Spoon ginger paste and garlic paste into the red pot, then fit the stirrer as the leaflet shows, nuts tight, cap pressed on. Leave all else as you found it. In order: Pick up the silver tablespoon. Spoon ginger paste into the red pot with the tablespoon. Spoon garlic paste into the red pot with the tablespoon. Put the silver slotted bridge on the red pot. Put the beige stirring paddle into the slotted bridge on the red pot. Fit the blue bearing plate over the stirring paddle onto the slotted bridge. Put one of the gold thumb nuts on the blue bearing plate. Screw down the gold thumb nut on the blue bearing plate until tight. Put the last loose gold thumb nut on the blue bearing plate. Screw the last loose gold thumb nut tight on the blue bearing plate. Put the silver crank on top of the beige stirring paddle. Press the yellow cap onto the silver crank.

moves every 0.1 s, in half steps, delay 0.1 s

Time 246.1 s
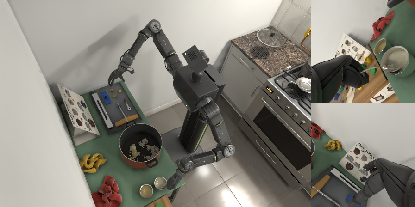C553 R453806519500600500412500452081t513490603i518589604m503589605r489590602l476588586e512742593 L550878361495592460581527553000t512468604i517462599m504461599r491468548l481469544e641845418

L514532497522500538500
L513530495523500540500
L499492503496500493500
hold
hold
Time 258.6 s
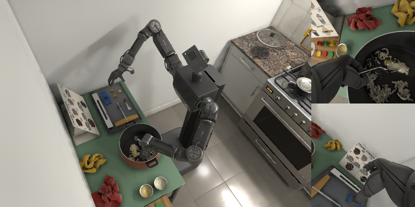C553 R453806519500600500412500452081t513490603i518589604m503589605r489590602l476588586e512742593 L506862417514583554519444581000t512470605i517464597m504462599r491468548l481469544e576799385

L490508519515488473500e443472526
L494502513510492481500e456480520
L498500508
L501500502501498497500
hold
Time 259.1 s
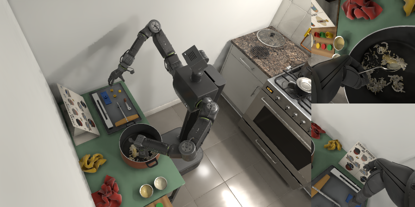C553 R453806520500600500412500452081t513490603i518589604m503589605r489590602l476588586e512742593 L504864420522576562504436577000t512470605i517464597m504462599r491468548l481469544e566793389

hold
hold
hold
hold
L503498501
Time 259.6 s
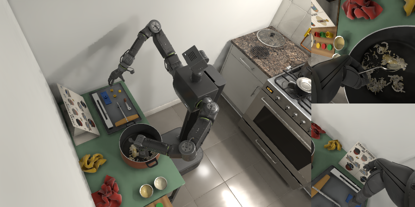C553 R453806519500600500412500452081t513490603i518589604m503589605r489590602l476588586e513742593 L504864420522576562504436577000t512470605i517464597m504462599r491468548l481469544e566793389

hold
hold
hold
hold
hold
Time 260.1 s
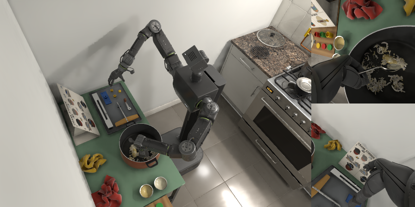C553 R453806520500600500412500452081t513490603i518589604m503589605r489590602l476588586e513742593 L504864420522576562504436577000t512470605i517464597m504462599r491468548l481469544e566793389

hold
hold
hold
hold
hold
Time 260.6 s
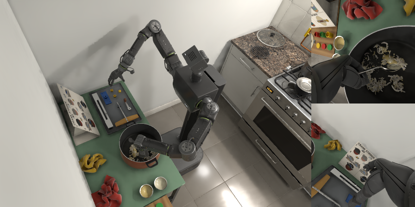C553 R453806520500600500412500452081t513490603i518589604m503589605r489590602l476588586e513742593 L504864420522576562504436577000t512470605i517464597m504462599r491468548l481469544e566793389

hold
hold
hold
hold
hold
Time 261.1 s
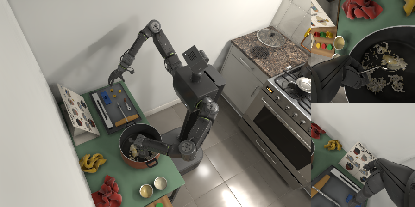C553 R453806520500600500412500452081t513490603i518589604m503589605r489590602l476588586e513742593 L504864420522576562504436577000t512470605i517464597m504462599r491468548l481469544e566793389

hold
hold
hold
hold
hold
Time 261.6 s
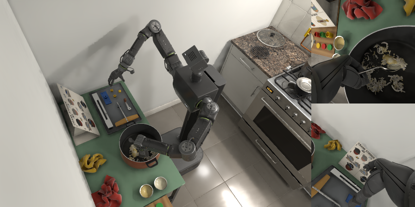C553 R453806520500600500412500452081t513490603i518589604m503589605r489590602l476588586e513742593 L504864420522576562504436577000t512470605i517464597m504462599r491468548l481469544e566793389

hold
hold
hold
hold
hold
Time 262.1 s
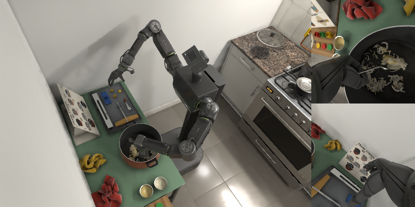C553 R453806520500600500412500452081t513490603i518589604m503589605r489590602l476588586e513742593 L504864420522576562504436577000t512470605i517464597m504462599r491468548l481469544e566793389

hold
hold
hold
hold
hold
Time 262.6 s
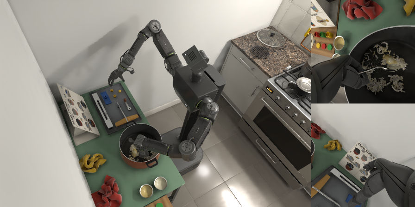C553 R453806520500600500412500452081t513490603i518589604m503589605r489590602l476588586e513742593 L504864420522576562504436577000t512470605i517464597m504462599r491468548l481469544e566793389

hold
hold
hold
hold
hold
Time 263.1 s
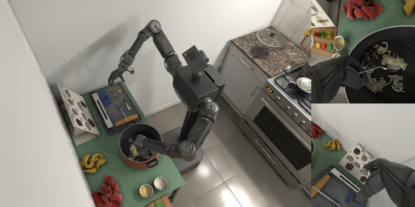C553 R453806520500600500412500452081t513490603i518589604m503589605r489590602l476588586e513742593 L504864420522576562504436577000t512470605i517464597m504462599r491468548l481469544e566793389

hold
hold
hold
hold
hold
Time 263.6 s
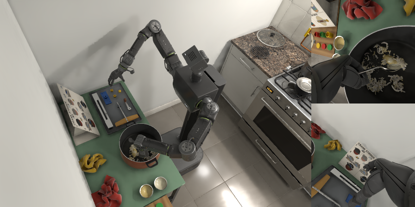C553 R453806520500600500412500452081t513490603i518589604m503589605r489590602l476588586e513742593 L504864420522576562504436577000t512470605i517464597m504462599r491468548l481469544e566793389

hold
hold
hold
hold
hold
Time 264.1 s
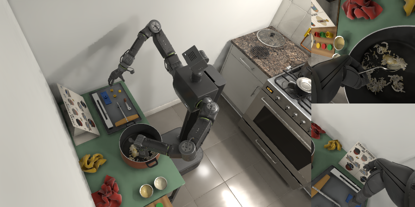C553 R453806520500600500412500452081t513490603i518589604m503589605r489590602l476588586e513742593 L504864420522576562504436577000t512470605i517465597m504462599r491468548l481469544e566793389

hold
hold
hold
hold
hold
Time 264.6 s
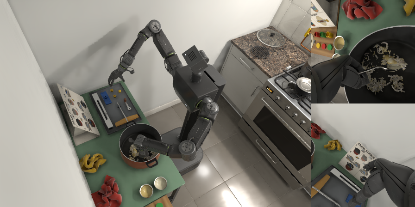C553 R453806520500600500412500452081t513490603i518589604m503589605r489590602l476588586e513742593 L504864420522576562504436577000t512470605i517465597m504462599r491468548l481469544e566793389

hold
hold
hold
hold
hold
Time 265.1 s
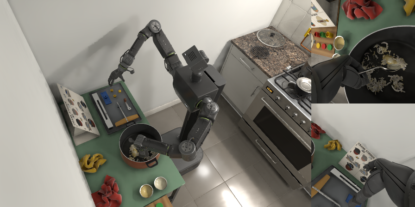C553 R453806520500600500412500452081t513490603i518589604m503589605r489590602l476588586e513742593 L504864420522576562504436577000t512470605i517465597m504462599r491468548l481469544e566793389

hold
hold
hold
hold
hold
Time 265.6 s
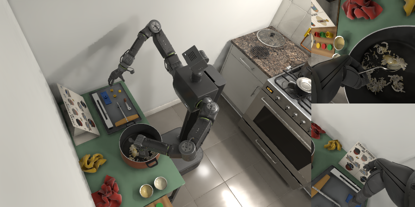C553 R453806520500600500412500452081t513490603i518589604m503589605r489590602l476588586e513742593 L504864420522576562504436577000t512470605i517465597m504462599r491468548l481469544e566793389

hold
hold
hold
hold
hold
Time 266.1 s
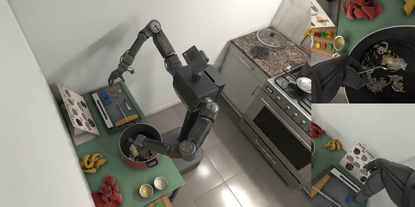C553 R453806520500600500412500452081t513490603i518589604m503589605r489590602l476588586e513742593 L504864420522576562504436577000t512470605i517465597m504462599r491468548l481469544e566793389

hold
hold
hold
hold
hold
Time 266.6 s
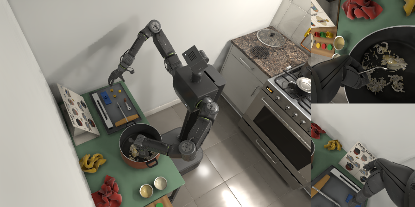C553 R453806520500600500412500452081t513490603i518589604m503589605r489590602l476588586e513742593 L504864420522576562504436577000t512470605i517465597m504462599r491468548l481469544e566793389

hold
hold
hold
hold
hold
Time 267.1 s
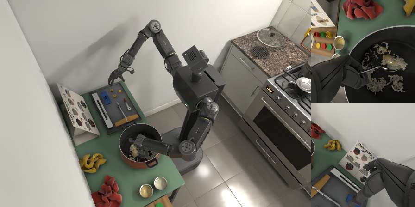C553 R453806520500600500412500452081t513490603i518589604m503589605r489590602l476588586e513742593 L504864420522576562504436577000t512470605i517465597m504462599r491468548l481469544e566793389

hold
hold
hold
hold
hold
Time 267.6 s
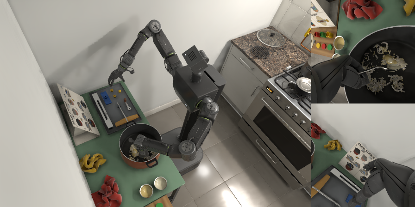C553 R453806520500600500412500452081t513490603i518589604m503589605r489590602l476588586e513742593 L504864420522576562504436577000t512470605i517465597m504462599r491468548l481469544e566793389

L507486492494506510500e514480492
L511476482488510523500e527460482
L515466478483514531500e543446478
L518466478482516533500e545448479
L519464480484518532500e553458479
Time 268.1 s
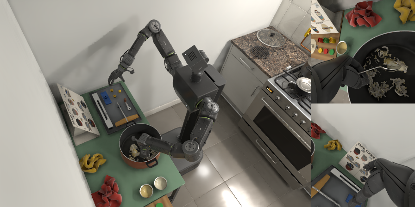C553 R453806520500600500412500452081t513490603i518589604m503589605r489590602l476588586e512742593 L505860417515582555516443580000t512470605i517465597m504462599r491468548l481469544e570788387

L519466480484518532500e557472479
L518468478484516532500e560484480
L516468479483516535500
L516470479483516535500
L518468478483516535500
